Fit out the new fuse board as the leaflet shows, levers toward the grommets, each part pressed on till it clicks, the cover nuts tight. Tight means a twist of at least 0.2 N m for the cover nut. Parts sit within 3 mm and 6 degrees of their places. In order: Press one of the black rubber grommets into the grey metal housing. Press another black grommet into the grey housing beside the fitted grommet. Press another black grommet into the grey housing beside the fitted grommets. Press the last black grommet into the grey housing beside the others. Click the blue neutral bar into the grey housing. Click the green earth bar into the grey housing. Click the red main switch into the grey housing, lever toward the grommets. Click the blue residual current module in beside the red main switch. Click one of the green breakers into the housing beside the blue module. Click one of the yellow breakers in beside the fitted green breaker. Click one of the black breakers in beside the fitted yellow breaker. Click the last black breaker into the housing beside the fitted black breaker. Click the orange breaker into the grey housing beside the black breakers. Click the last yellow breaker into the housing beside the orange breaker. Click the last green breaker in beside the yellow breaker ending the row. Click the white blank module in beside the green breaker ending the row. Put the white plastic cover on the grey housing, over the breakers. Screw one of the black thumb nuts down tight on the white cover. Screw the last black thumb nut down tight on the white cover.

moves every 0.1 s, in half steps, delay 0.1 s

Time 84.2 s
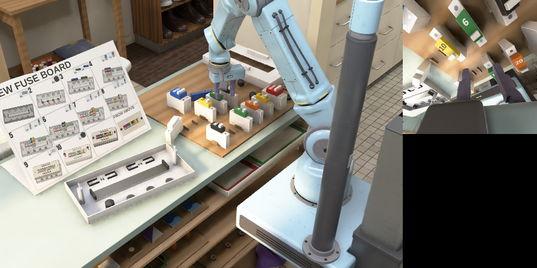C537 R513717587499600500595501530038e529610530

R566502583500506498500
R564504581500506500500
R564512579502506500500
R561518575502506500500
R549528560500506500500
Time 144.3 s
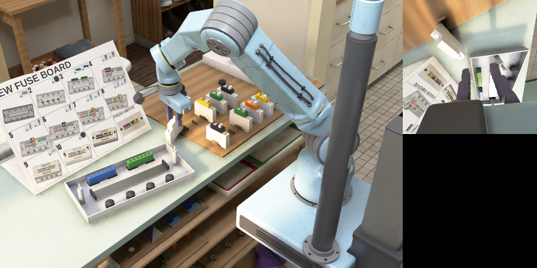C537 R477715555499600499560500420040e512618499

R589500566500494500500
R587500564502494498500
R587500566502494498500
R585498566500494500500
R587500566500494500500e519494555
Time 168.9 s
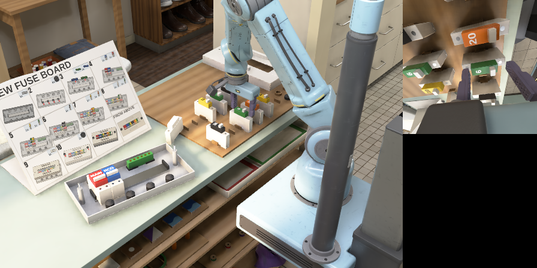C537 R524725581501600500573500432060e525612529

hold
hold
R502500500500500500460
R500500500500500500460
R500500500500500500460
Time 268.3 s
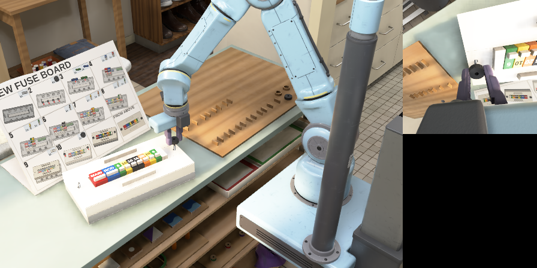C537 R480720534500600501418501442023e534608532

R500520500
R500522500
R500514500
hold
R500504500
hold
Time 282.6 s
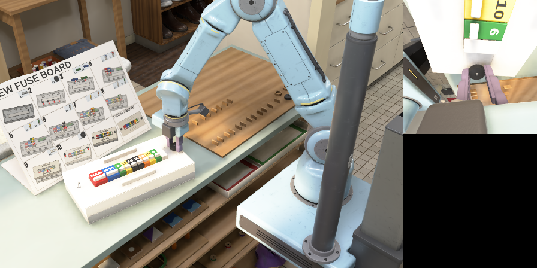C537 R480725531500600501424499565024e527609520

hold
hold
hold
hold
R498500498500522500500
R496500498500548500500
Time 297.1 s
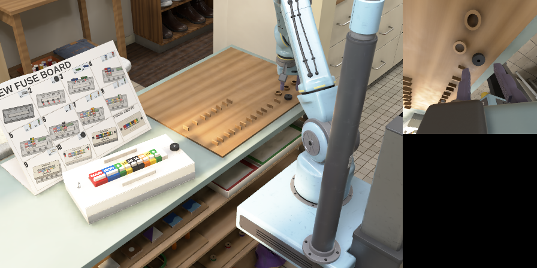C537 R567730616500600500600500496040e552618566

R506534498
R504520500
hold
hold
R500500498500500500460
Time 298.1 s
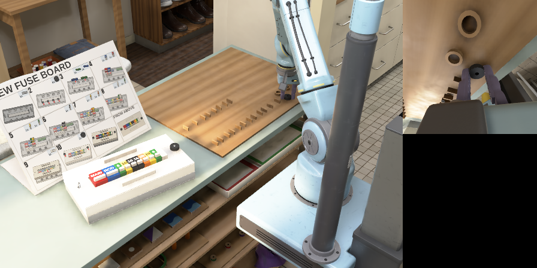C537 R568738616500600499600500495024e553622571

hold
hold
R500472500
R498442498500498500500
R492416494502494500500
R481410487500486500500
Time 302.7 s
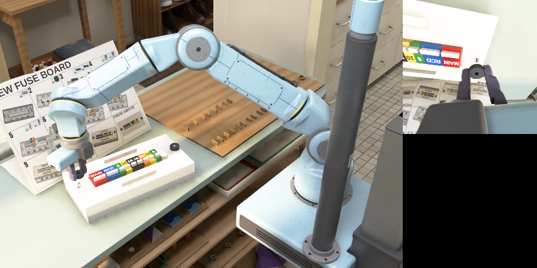C537 R420716497500600501442501419023e493639517

hold
hold
hold
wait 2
R498514500
R496526500498498500500
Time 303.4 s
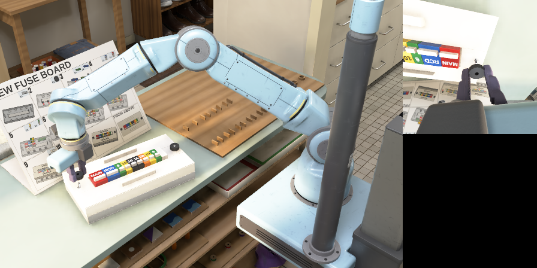C537 R419717497500600501442501419023e493639516

R496526500
R500520502
R500520500500500502500
R500520500
R500512500
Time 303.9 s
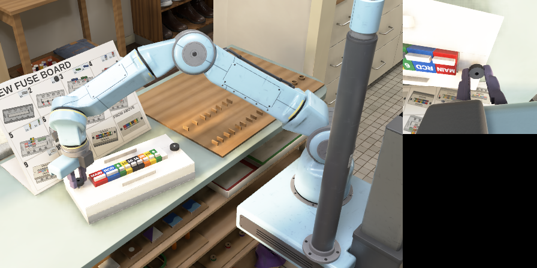C537 R419722497500600500443500418023e491642517

hold
hold
R502504498500522500500
R502502496500548498500
R504502494500574498500
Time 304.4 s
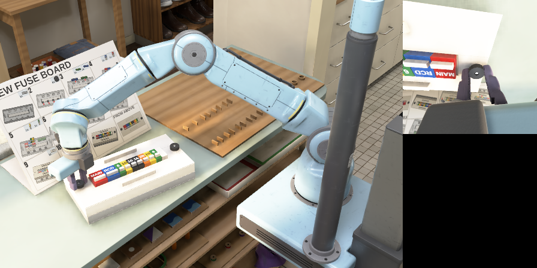C537 R419724496499600500434500425023e491642517

R504502490500594500500
R502502490500604500500
R501502488500606498500
R499502488500606498500
R497502488500604500500
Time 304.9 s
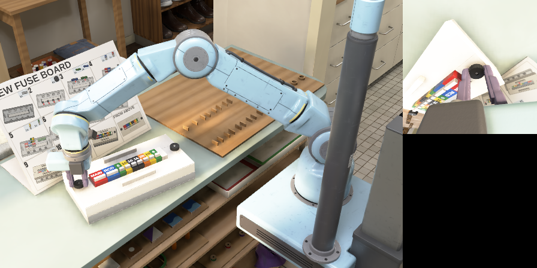C537 R420724494499600500400499505023e492640510

R494502490500606498500
R492502490500604498500
R490502492500606500500
R488504493500606500500
R488504495500604500500
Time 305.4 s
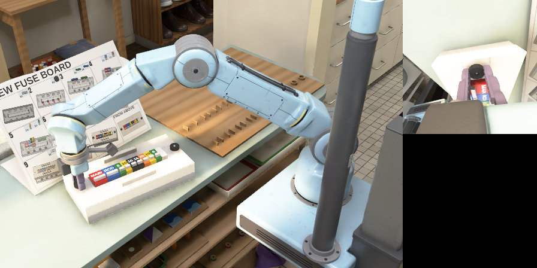C537 R419724492499600501450499586023e492640501

R486504497500606500500
R486504499498606500500
R488504501498606500500
R488504503500604500500
R490504506500604500500e496518468
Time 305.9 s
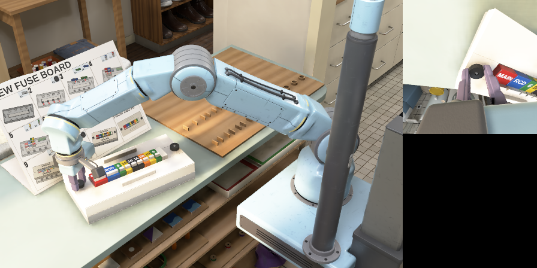C537 R416724492500600501545499589023e491643493

R492504506498604500500
R494504508500604500500
R496504508500606502500
R498504510500606502500
R500504508500604500500
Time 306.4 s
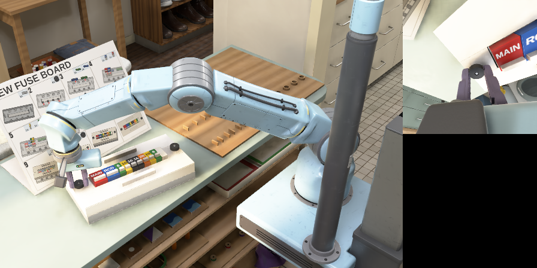C537 R414724494500600501599500512023e490646486

R502504508500606500500
R504504508500606502500
R506504506500606502500
R508504504500606500500
R508504502500600500500
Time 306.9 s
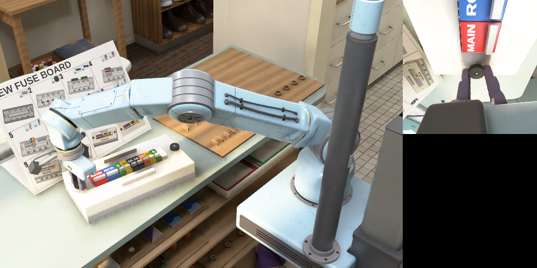C537 R415724497500600500571500430023e490649479

R506504500500582500500e504516466
R506504498500560500500
R502504498500534500500
hold
hold
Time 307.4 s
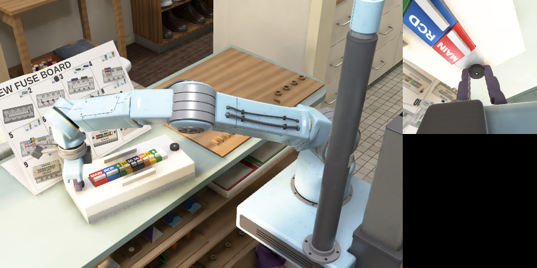C537 R417724498500600500512500401023e491652473

R500504496500500500515
R500504496500500500510
hold
hold
R500502496500498500500
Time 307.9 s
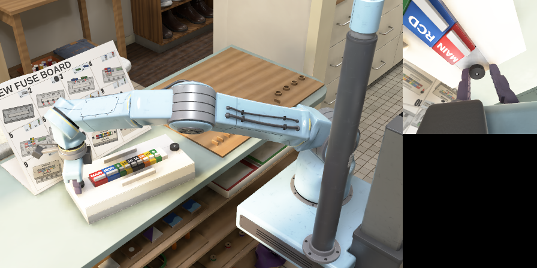C537 R417724498500600501512501401033e491652473

R498502500
R498502504500496500500
R496502504500478500500
R494500502500454500500
R490498498500428500500
R490500494500406500500
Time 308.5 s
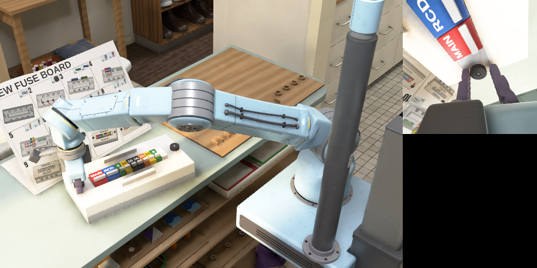C537 R416725498500600501536501407033e490652475

R490500492500398500500
R490498490500396500500
R493500488500398500500
R495500488500398500500
R499500486500396498500
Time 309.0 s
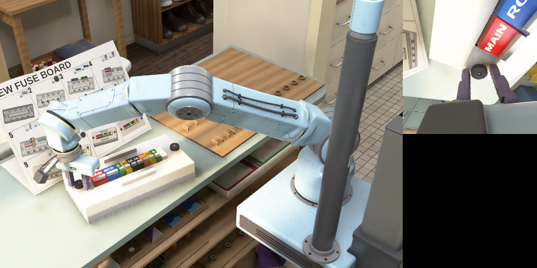C537 R413725495499600501597501476033e489649482

R501500488500398498500
R503500488500398500500
R507500486500398500500
R511500488500398500500
R510500490500396500500
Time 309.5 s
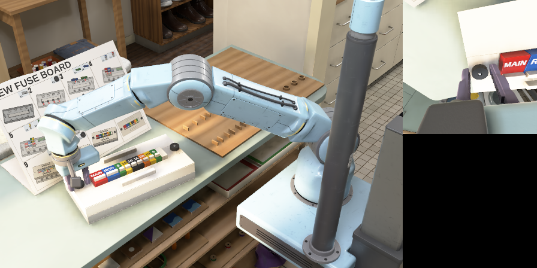C537 R414725492500600501574500567033e490646489

R512500495500396500500
R512500495500396500500
R514498499500398500500
R514500503500396500500
R514500505500396500500
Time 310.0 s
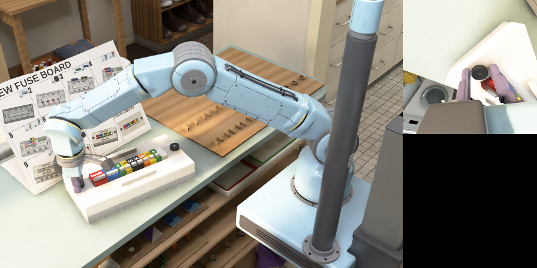C537 R418725490500600501485499599033e491642496

R514500505500396500500
R512500509500398500500e505492526
R510500510500396500500
R505500512500398500500
R505498514500402500500
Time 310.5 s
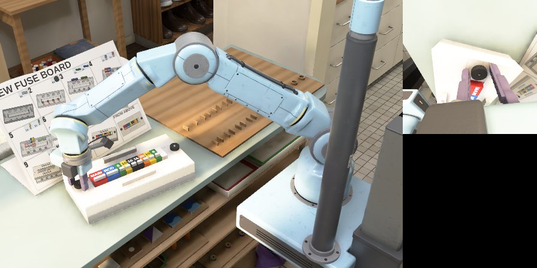C537 R420725492500600501409500542033e492639504

R503500512500420500500
R500500508498442500500
R496500504498468500500
R494500500500490500467
R494500500
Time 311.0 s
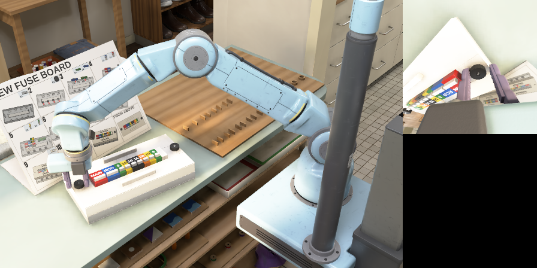C537 R420725495500600500401500487033e492640511

hold
hold
hold
hold
hold
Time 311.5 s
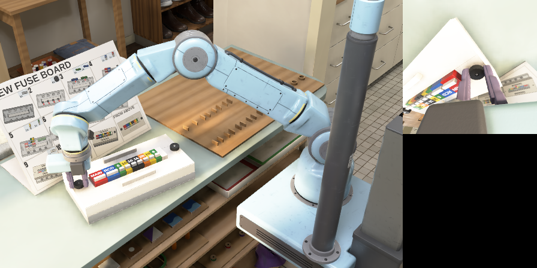C537 R420725494500600501401500487023e492640511

hold
R498502498500522502500
R498502496500548500500
R496502494500574500500
R494502492500594500500
R494502492500602500500
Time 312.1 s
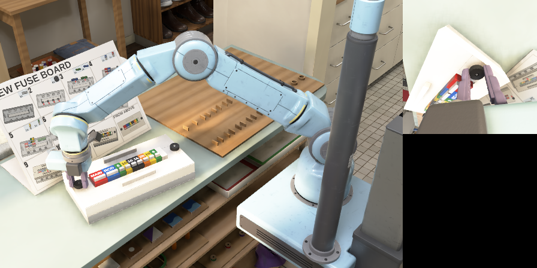C537 R420725493500600500402500520023e492640508

R492502492500604500500
R490502494502604500500
R490502496502604500500
R490502498500604500500
R490502498500604500500
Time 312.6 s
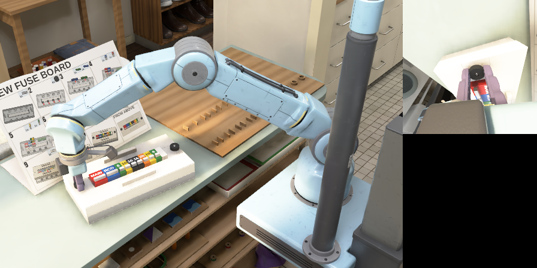C537 R418725492500600500462500592023e492641499

R490502500500604500500
R490502502500606500500
R492502504500604500500
R492502504500602500500
R494504506500604500500e496516466
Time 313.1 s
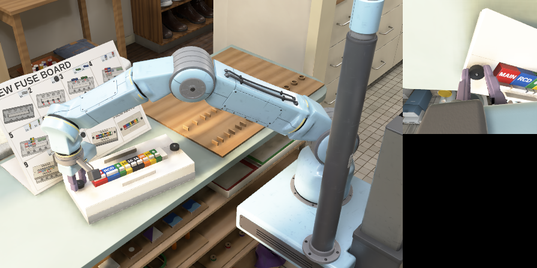C537 R415725492499600501556500583023e491643492

R496504506500604500500
R498504506500602500500
R498504506500602500500
R500504506500604500500
R502504506498604500500
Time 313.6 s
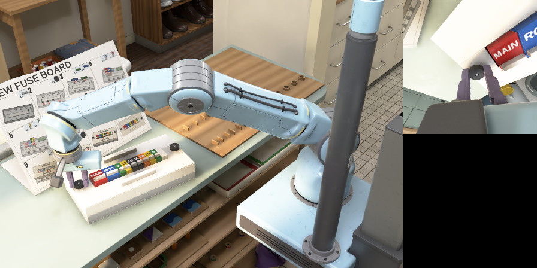C537 R414724495500600501600500500023e490647484

R504504504498604500500
R504504502500606500500
R506504502500606500500
R506504500500600502500
R504504498500580502500
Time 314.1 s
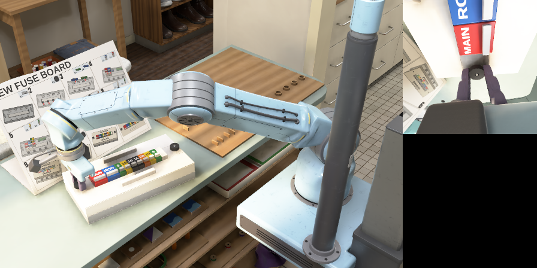C537 R416724497500600501555501417023e490650477

R502504496500558502500
R500504496500532502500
hold
hold
R496504496500500502515
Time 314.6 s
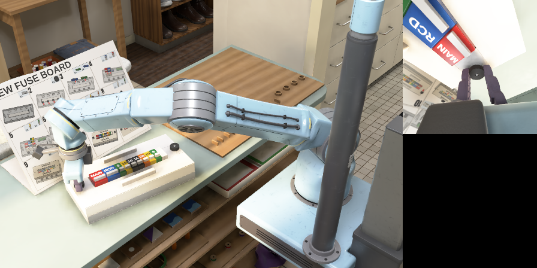C537 R417724498500600501512501401023e491652473

R496504496500500502510
hold
R500502494500498500500
R500502496
R500502500
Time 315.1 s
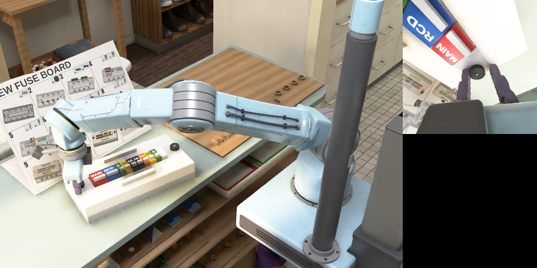C537 R417725498500600501512501401033e491652473

R498502502498494500500
R496502502500476500500
R494500502500454500500
R492500498500428500500
R488500495500408500500
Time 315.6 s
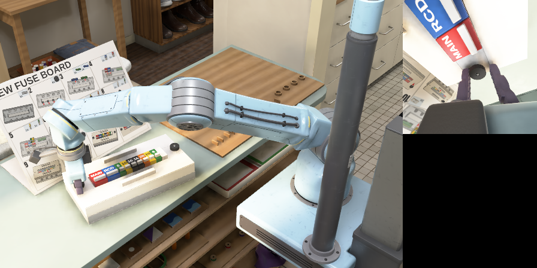C537 R416725498500600501536501407033e490651475

R488500491500398500500e495496524
R490498490500398500500
R495500488500398500500
R495500488500396500500
R499500486500398498500
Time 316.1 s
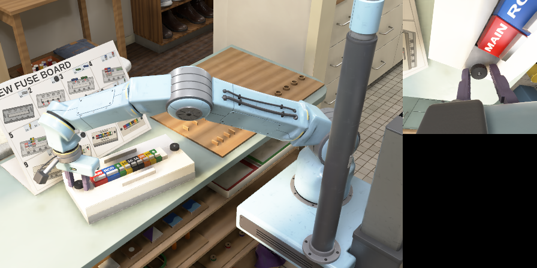C537 R413725495499600501597501476033e489649482

R501498486500398500500
R503498488500396500500
R507500488500396500500
R509502488500396500500
R510500490500396500500
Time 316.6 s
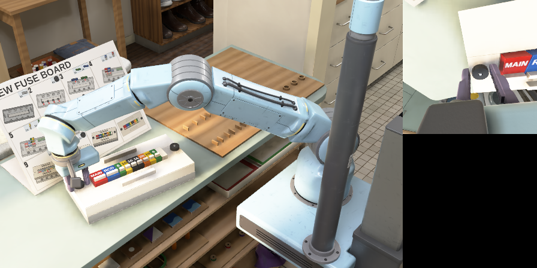C537 R414725491500600500574500568033e490646489

R512500495500398500500
R514500497500396500500
R514498499500396500500
R514500501500398500500
R514500503500398500500
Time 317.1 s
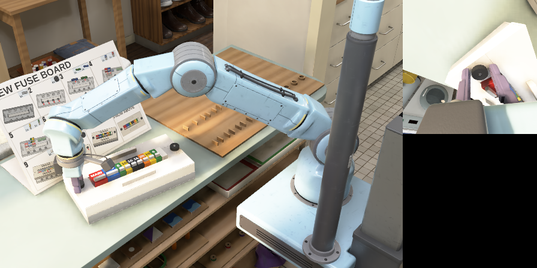C537 R417725490500600500485500599033e491642496

R514500507500398500500
R510500508500396502500
R510500510500398502500
R507498512500398500500
R503500514500402500500
